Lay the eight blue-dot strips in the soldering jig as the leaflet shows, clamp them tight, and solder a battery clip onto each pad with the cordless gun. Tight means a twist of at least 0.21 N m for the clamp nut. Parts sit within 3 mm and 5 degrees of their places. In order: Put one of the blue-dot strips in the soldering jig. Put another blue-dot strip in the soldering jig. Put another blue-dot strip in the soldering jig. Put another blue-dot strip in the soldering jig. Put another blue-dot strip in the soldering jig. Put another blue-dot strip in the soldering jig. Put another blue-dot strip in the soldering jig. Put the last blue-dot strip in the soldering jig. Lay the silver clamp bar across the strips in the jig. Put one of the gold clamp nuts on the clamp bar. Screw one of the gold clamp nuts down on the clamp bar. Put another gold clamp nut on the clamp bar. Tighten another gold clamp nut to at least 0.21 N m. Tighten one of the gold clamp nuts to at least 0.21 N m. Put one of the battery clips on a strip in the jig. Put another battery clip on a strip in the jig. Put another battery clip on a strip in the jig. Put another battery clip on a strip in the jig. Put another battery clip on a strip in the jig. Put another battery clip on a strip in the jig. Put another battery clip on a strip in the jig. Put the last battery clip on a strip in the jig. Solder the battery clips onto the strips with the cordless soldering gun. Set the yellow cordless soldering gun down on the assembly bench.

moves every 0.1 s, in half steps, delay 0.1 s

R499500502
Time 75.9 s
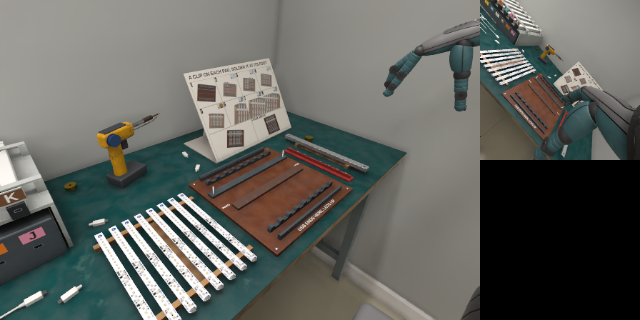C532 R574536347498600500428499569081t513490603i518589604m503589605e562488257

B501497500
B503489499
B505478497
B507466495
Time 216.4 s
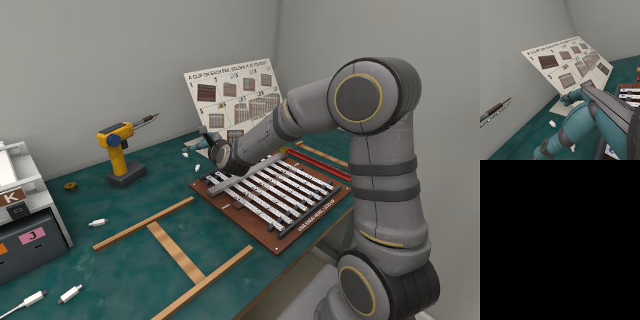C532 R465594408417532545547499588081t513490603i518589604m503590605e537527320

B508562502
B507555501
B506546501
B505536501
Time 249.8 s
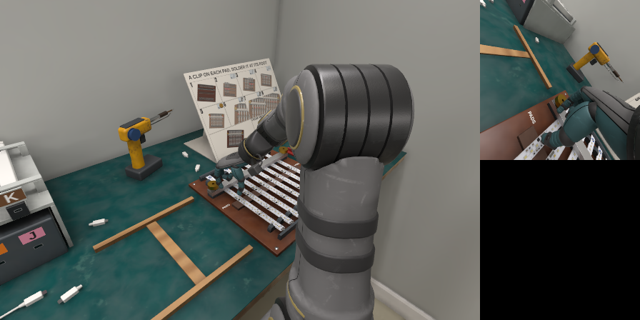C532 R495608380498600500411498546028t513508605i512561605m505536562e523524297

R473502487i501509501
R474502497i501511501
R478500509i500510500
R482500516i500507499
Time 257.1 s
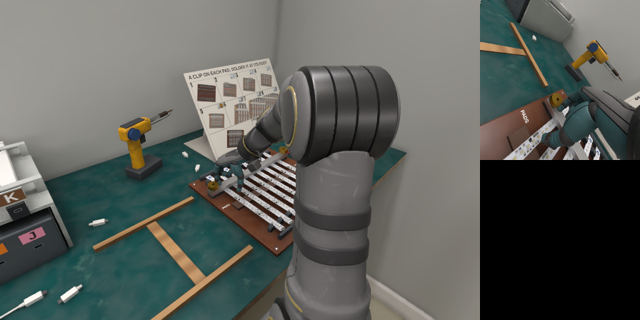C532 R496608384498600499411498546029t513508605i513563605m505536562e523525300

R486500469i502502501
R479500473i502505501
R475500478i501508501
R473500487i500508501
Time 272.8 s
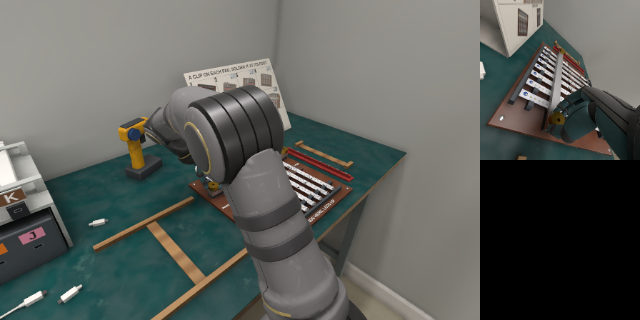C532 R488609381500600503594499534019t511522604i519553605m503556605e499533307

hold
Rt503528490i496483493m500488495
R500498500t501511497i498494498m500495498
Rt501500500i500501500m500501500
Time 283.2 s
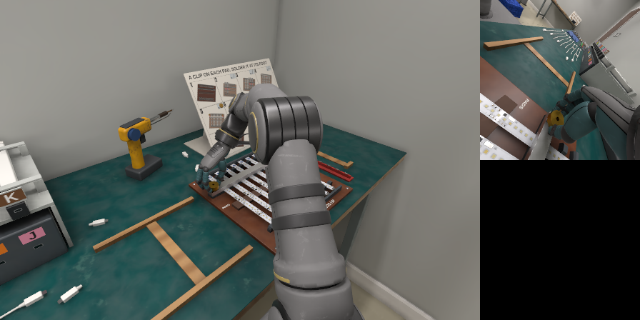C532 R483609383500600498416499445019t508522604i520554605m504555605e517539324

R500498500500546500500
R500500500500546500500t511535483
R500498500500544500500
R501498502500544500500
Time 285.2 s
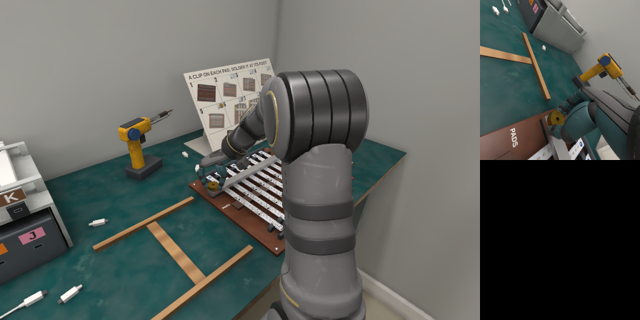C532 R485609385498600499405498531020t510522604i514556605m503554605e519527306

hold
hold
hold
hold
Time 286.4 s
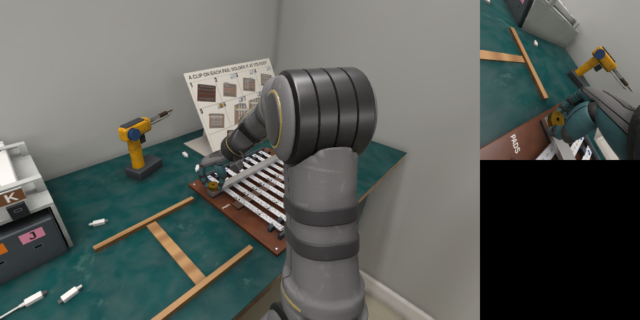C532 R485609385498600499409498541020t509522604i514555605m502554605e519527304

Rt511528490i502480493m501492497
Rt504510498i501493498m500497499
Rt500499500i500501500m500501500
Rt500499500m500501500
Rt500499500i499502500m500502500
Rt501498500i499502500m500502500
Rt501495500i499505500m500506500
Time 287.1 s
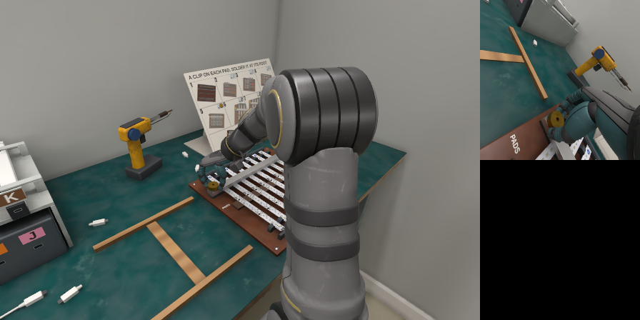C532 R485609385498600499409498542025t508519604i514558605m502557606e519526304

Rt503490500i501512500m500510500
Rt503491500i503512500m501511500
Rt503494500i503507500
Ri502501500
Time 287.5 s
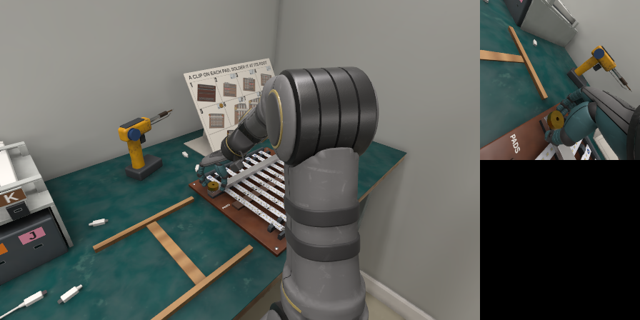C532 R485609385498600499409498542045t511511604i516569606m503567606e519526304

Ri501499500
R500498500t501500500
R500486500
R500472500
R501456502
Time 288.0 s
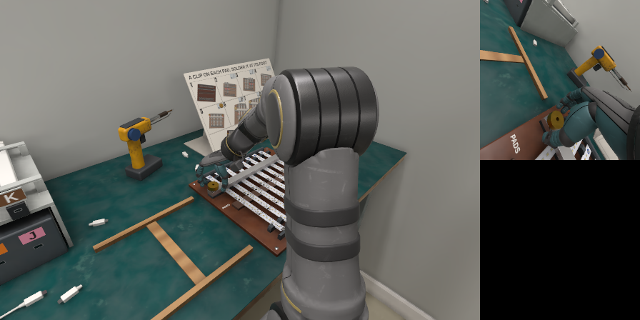C532 R485608385498600499409498542047t513510604i517569605m503569606e519526303

R501448502
R500450500
R500460500
R500474500
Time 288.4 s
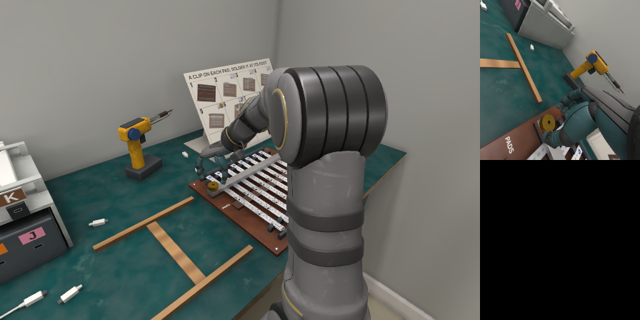C532 R485601385498600499409498542047t513510604i517569605m503569606e520525300

hold
hold
hold
hold
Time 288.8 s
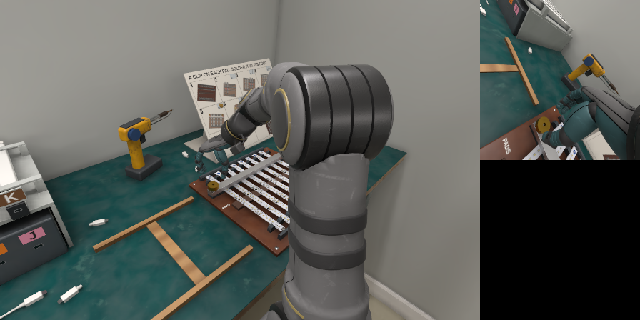C532 R485598385498600499409498542047t513510604i517569605m503569606e520525300

B500498500
B499490500
B498480500
B496468500
B495458499
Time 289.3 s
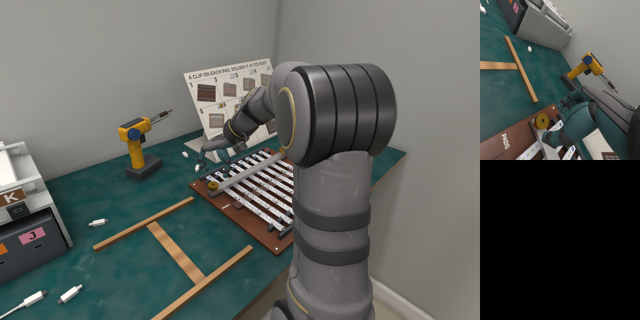C532 R489598388498600499409498542047t513510604i517569605m503569606e526525304

B494448499
B494441499
B493435500
B492430499
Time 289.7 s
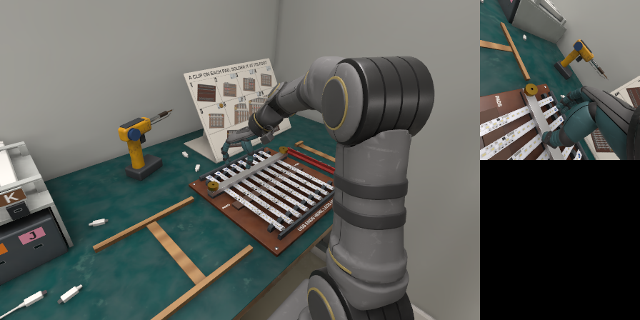C532 R507598401498600499409498542047t513510604i517569605m503569606e544525318

B492427499
B492427499
B492429499
B492432499
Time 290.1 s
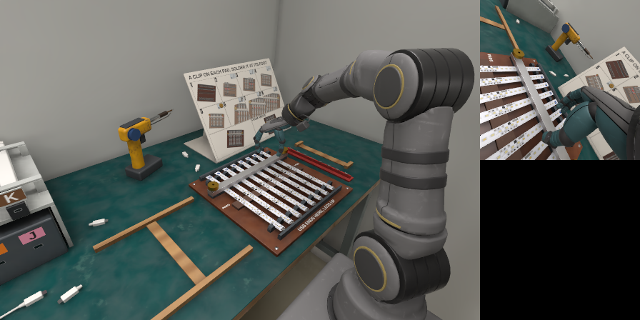C532 R530599418498600499409498542047t513510604i517569605m503569606e568525335

B493437499
B494443500
B495452500
B496461500
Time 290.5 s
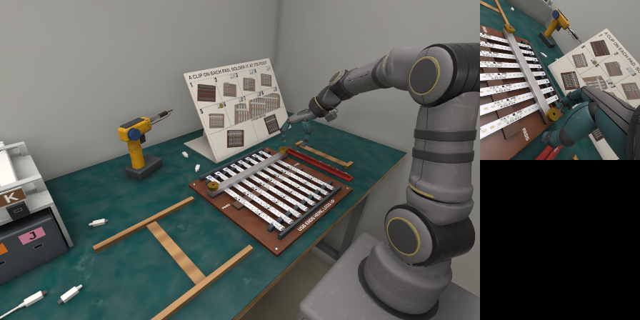C532 R550598433497600499409498542047t513510604i517569605m503569606e587525349

B497472499
B498483500
hold
hold
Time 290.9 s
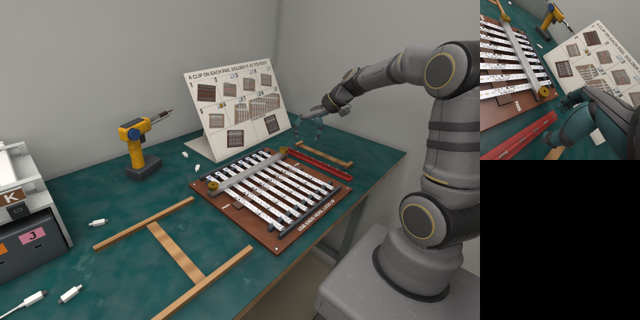C532 R559599439497600499409498542047t513510604i517569605m503569606e593525354

hold
hold
hold
R500516500
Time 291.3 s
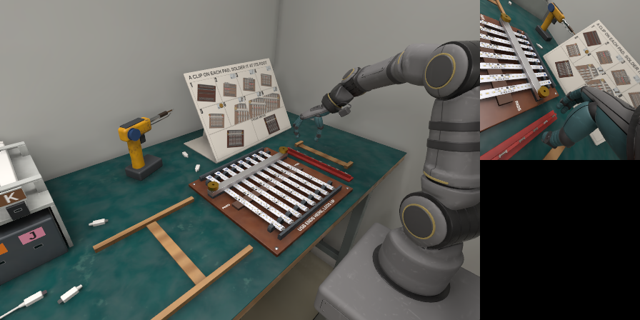C532 R559598439498600499409498542047t513510604i517569605m503569606e593525354

R500530500499494498500
R500532500499466498500
R499520502500430500500
R499508502500402500500
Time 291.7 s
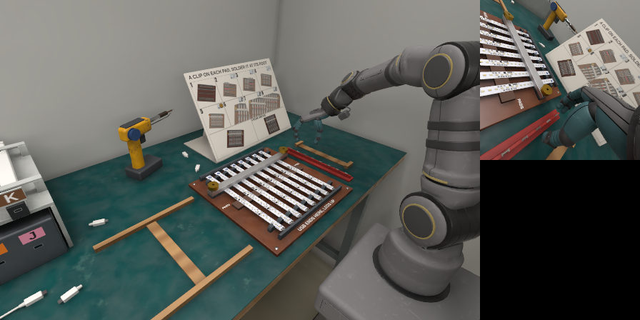C532 R558602439498600499406499535047t513510604i517569605m503569606e592527358

R501502502500388500500
R500500500500384500500
R500500500498386501500
R491500498498410501500
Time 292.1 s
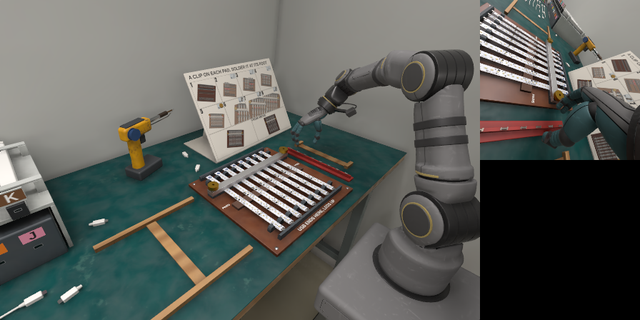C532 R556603438500600498402499478047t513510604i517569605m503569606e591534371

R479500498498438501500
R460500493500456500500
R447500491500462500500
R436500488500460500500
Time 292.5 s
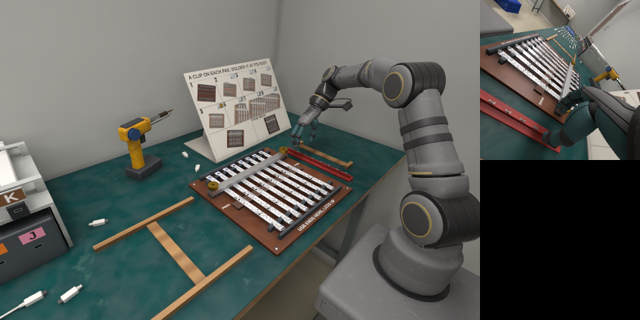C532 R552603436500600498417499445047t513510604i517569605m503569606e588539377

R429500486500456500500
R431504487500458500500
R436508488500462500500
R453516491500472500500
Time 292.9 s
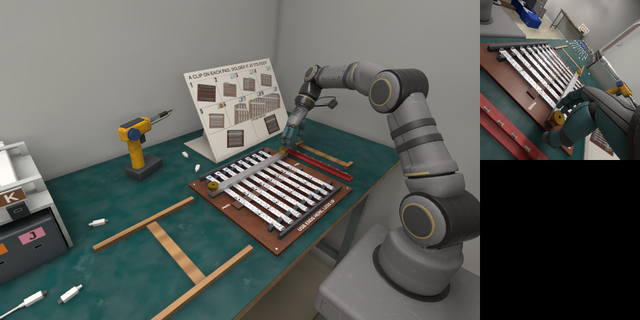C532 R542603434501600498431499427047t513510604i517569605m503569606e583544381

R471518494500482500500
R484516496
hold
hold
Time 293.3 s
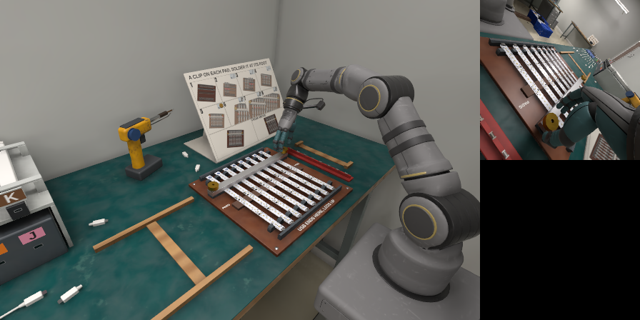C532 R537606432501600498439499421047t513510604i517569605m503569606e581546382

hold
hold
R500504500
R501508502
R501512502
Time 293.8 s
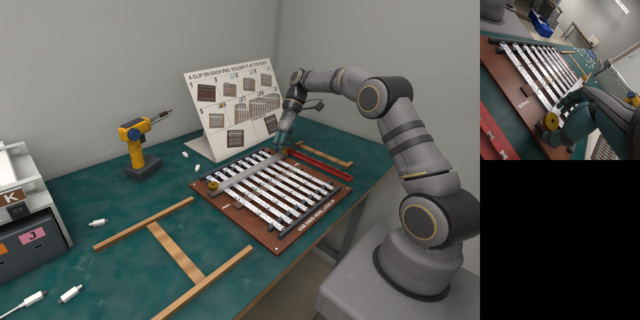C532 R537606432501600498439499421047t513510604i517569605m503569606e581546382

R502514501
R502514501
R502512499
hold
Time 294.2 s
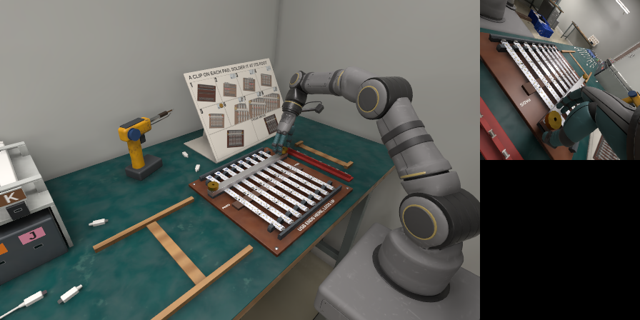C532 R537608432501600498439499421047t513510604i517569605m503569606e581547383

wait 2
Rt500503500i500497500m500497500
Rt500505500i500495500m500495500
Rt500505500m500495500
Rt500505500i500495500m500495500
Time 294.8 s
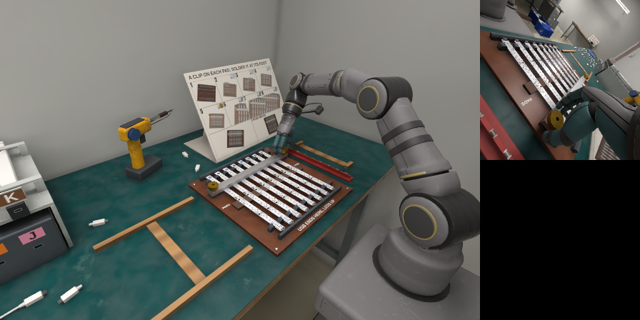C532 R537609432501600498439499421041t513513604i517566606m503566606e581547383

Rt500504500i500495500m500494500
Rt500504500i500495500m500494500
Rt500504500i501494500m500494500
Rt500504500i501494500m500494500
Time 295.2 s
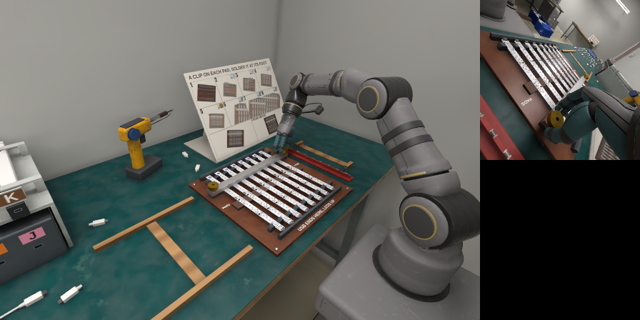C532 R537609432501600498439499421030t513517604i517560606m503559606e581547383

Rt500504500i500494500m500494500
Rt500504500i500494500m500494500
Rt500505499i499495499m500498499
Rt502520494i499487495m500494497
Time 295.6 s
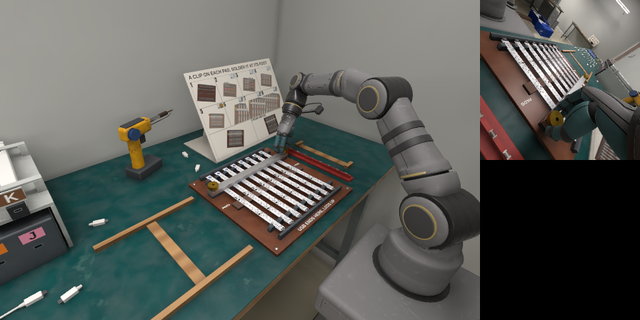C532 R537609432501600498439499421021t513521604i517555605m503554605e581546383

Rt503532487i499479491m501490495
Rt504535484i499476489m501488494
Rt504535484i499475489m501487495
hold
Rm500487495
Rt505535484
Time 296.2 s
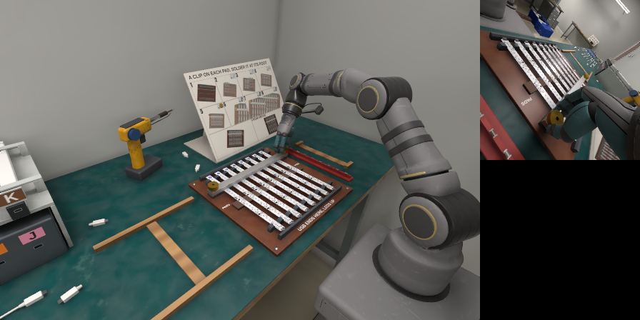C532 R537609432501600498439499421020t512522604i518555605m503553605e581547383

hold
R500500500500506500500
R500500500500520500500
R500500500500532500500
R500500500501540502500
R500500500500544500500
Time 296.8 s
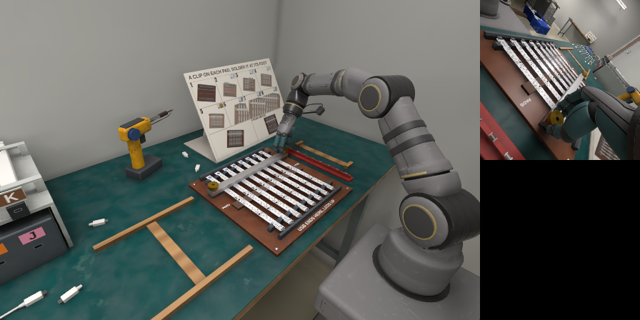C532 R537609433501600498431499427020t511522604i518555605m503553605e582544381

R500500500500546500500
R501500502500546500500
R501500502500546500500
R501500502500546500500
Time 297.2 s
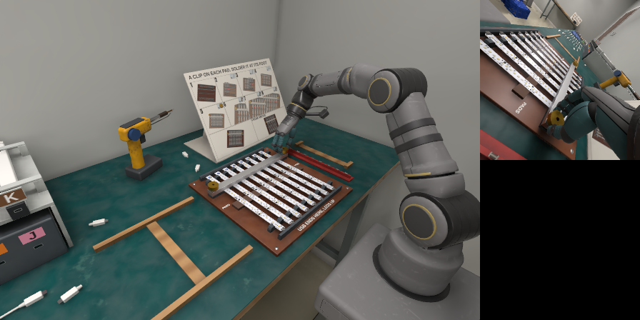C532 R537609433500600498416499445020t511522604i518555605m503553605e584539377

R500500500500546500500
R501500502500544500500t508535483
R501500502500544500500
R501500502500544500500
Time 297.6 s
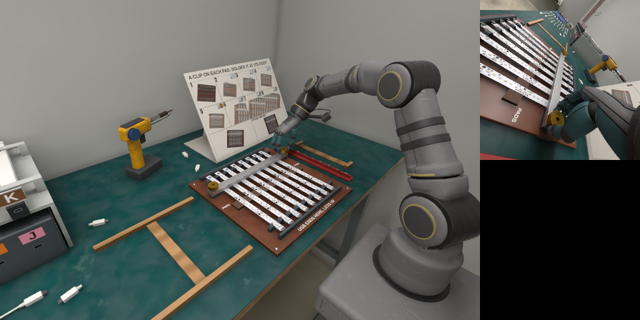C532 R537609434500600498406499467020t510522604i518555605m503554605e586535372

R500500500500546500500
R500500500500546500500
R500500500500546500500
R500498500500546500500
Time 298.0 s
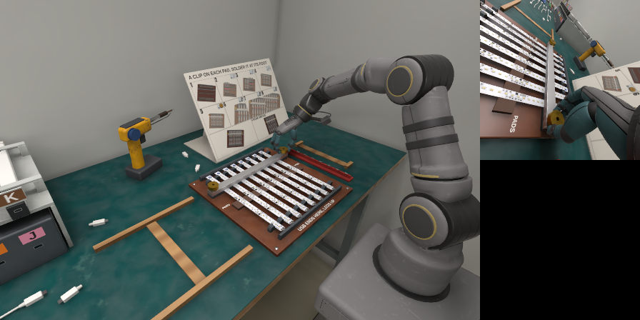C532 R538609435499600498400499490020t511522604i518555605m503554605e587532367

R500498500500546500500
R500498500500544500500
R500498500500544500500t509535483
R500498500500544500500
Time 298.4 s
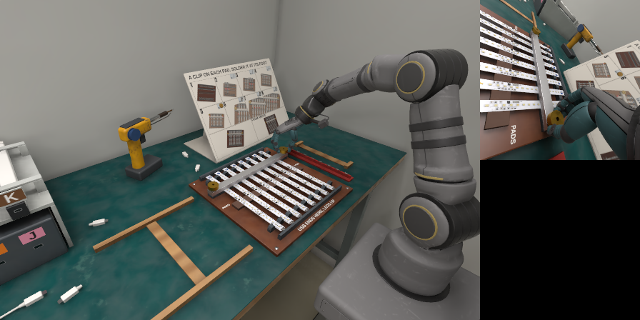C532 R539609435499600498401499514020t511522604i518555605m503554605e587529362

R500498500500546500500
R500498500500546500500
R500500500500546500500
R499500498500544500500
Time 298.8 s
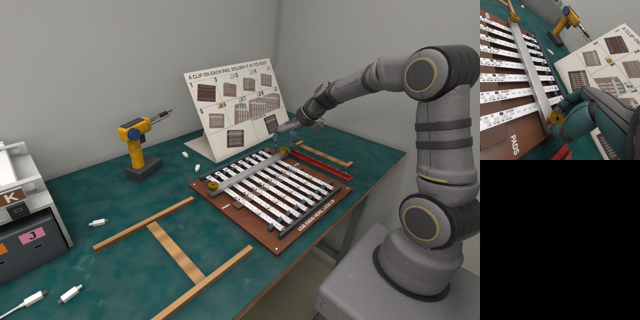C532 R539609435498600498407499537020t512522604i518555605m503553605e588527357

R499498498500544500500
R499498498500544500500
R499498498500546500500
R499500498500546500500
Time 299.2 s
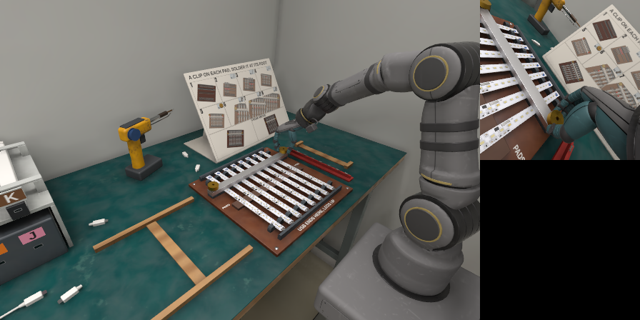C532 R540609436498600499419499558020t513522604i518555605m503553605e588526353

R499500498500546500500
R499500498500544500500
R499500498500544500500
R499500498499544498500
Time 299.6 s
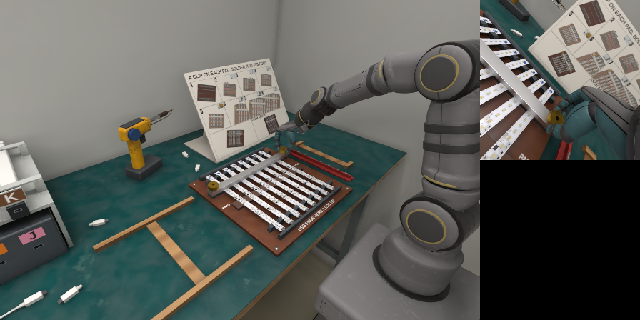C532 R541609435497600500435499576019t513522604i518555605m503553605e588525350

R499500498499546498500
R499500498500546500500
R499500498500546500500
R499500498500546500500
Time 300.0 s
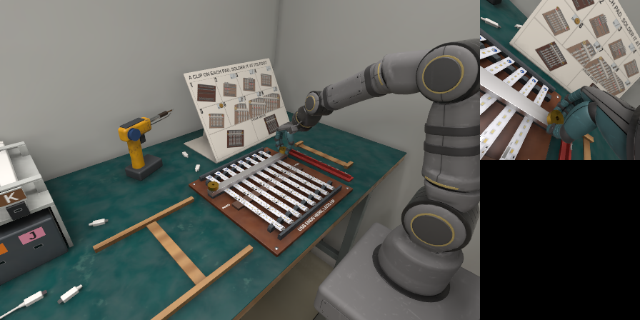C532 R542609435498600500455499589019t513522604i518555605m503553605e586524348

R499500498499546498500
R498500499499546498500
R499500498499546498500
R499500498502546499500
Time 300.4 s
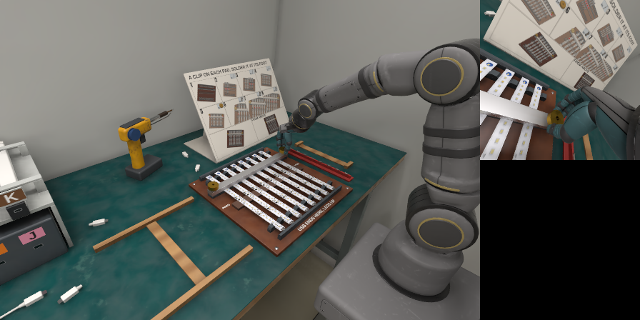C532 R542609434497600500477499597019t512522604i518555605m503554605e583525347

R500498500502546499500
R500498500501546498500
R498500499499546498500
R498500499499546498500e462510497
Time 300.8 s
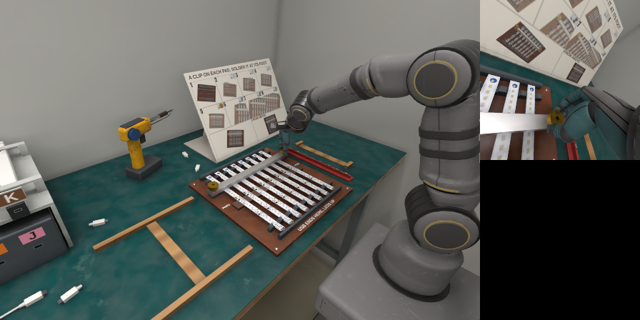C532 R543609434498600501501499600019t513522604i518555605m503553605e580526346

R498500499500546500500
R498498499500546500500
R498498499499546498500
R498500499499546498500
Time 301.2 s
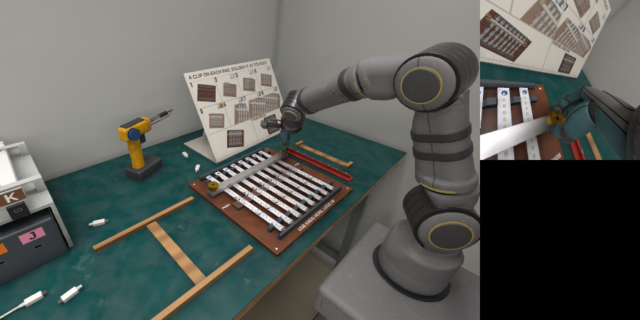C532 R543609433498600502525499597019t512522604i518555605m503553605e574527346

R498500499499546498500t508534484i498474488m501487494
R498500499500546500500
R498500499500546500500
R498500501500546500500
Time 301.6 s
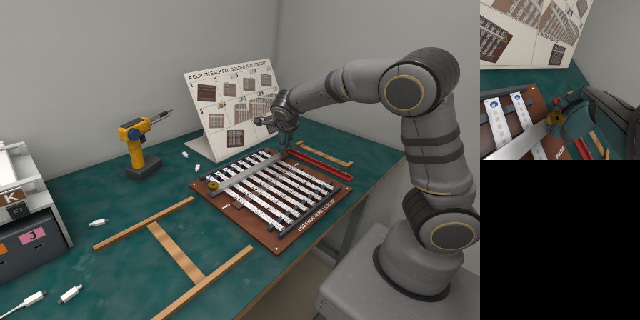C532 R543609432499600502547499588019t512522604i520555605m503553605e569530347

R498500501499546498500
R498500501499546498500
R498500501499546498500
R498500501500546500500
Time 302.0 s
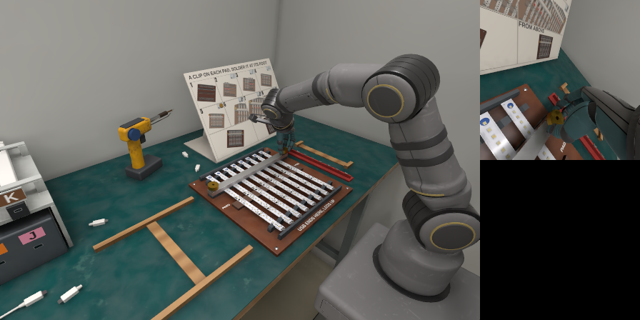C532 R543609431500600502567498575019t512522604i521555605m503553605e563533349

R498500501500546500500
R498500501498546501500
R498500501498546501500t510534484i496474488
R498500501498546501500
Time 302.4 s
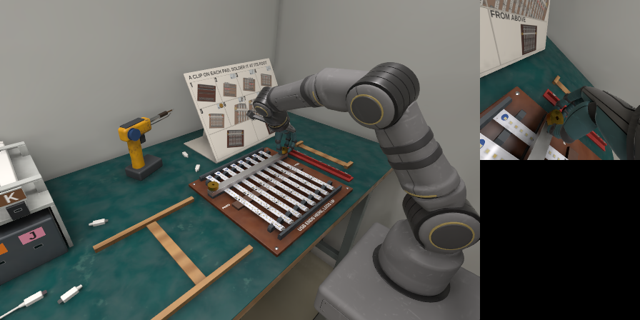C532 R543609431500600503582499557019t511522604i521555605m503553605e559537351

R498500501500546500500
R498500501499538498500
hold
hold
